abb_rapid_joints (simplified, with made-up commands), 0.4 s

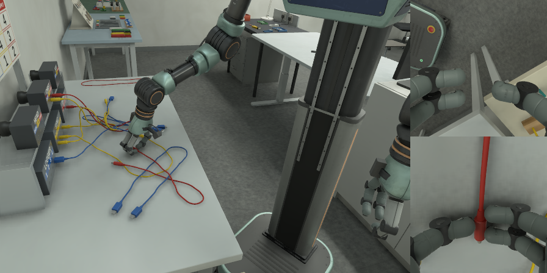R joints -5 21 80 8 -65 -10, 406 -435 2, 16 -22 -96, 97 20 12, 8, tips 0 -12 129, 12 13 130, -12 13 131. L joints -13 13 124 13 -105 -149, 352 273 171, 8 -1 -100, 92 39 7, 24, tips 0 21 129, 12 -20 131, -12 -20 130. Torso joints 887. Base. Camera 848 282 580, -63 -56 -53, -69 73 5
T_ROB_R: MoveAbsJ [-5.4,21.0,79.8,8.0,-65.4,-10.0], v10, fine, tool0;
T_ROB_R: g_MoveTo 8.0;
T_ROB_R: Set_thumb [0.0,-12.0,129.4];
T_ROB_R: Set_index [11.5,13.4,130.2];
T_ROB_R: Set_middle [-11.5,12.7,130.8];
T_ROB_L: MoveAbsJ [-13.5,13.0,124.2,13.4,-104.9,-149.1], v10, fine, tool0;
T_ROB_L: g_MoveTo 23.5;
T_ROB_L: Set_thumb [0.0,20.8,129.2];
T_ROB_L: Set_index [11.5,-19.8,130.5];
T_ROB_L: Set_middle [-11.5,-19.9,130.3];
Set_torso [886.7];
Set_base [0.0,0.0,0.0];

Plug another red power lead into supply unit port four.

T_ROB_R: MoveAbsJ [-5.4,20.8,79.5,7.9,-65.3,-10.0], v10, fine, tool0;
T_ROB_R: g_MoveTo 0.0;
T_ROB_R: Set_thumb [0.0,-7.8,126.7];
T_ROB_R: Set_index [11.5,9.2,128.7];
T_ROB_R: Set_middle [-11.5,7.1,128.6];
T_ROB_L: MoveAbsJ [-13.4,12.9,124.2,13.3,-105.0,-149.2], v10, fine, tool0;
T_ROB_L: g_MoveTo 23.7;
T_ROB_L: Set_thumb [0.0,21.4,128.9];
T_ROB_L: Set_index [11.5,-19.8,130.6];
T_ROB_L: Set_middle [-11.5,-20.3,130.4];
Set_base [-0.1,-0.1,0.0];
